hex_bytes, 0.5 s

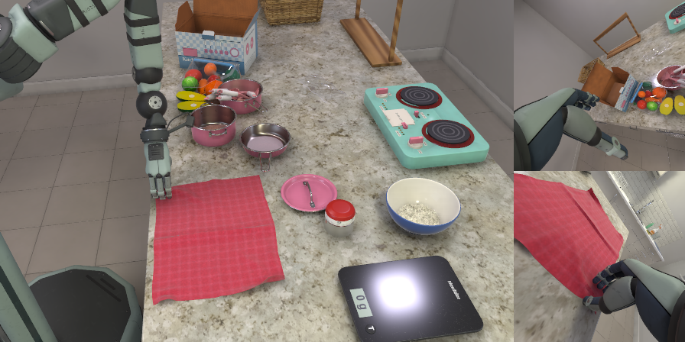R -233 728 844, -1 100 0, 13 0 -99, 26, tips 13 20 105, 17 59 106, 3 58 106, -11 58 102. L -365 296 1271, 0 100 0, -61 0 -79, 81, tips 13 10 103, 18 -89 104, 3 -89 105, -11 -90 102. Camera 741, -2 63 78, 100 3 0

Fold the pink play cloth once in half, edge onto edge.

800800800800800800F6A7FF8627FC8007988007FF7B480180079B801800800800800800800000800800800800800800800800800800800800
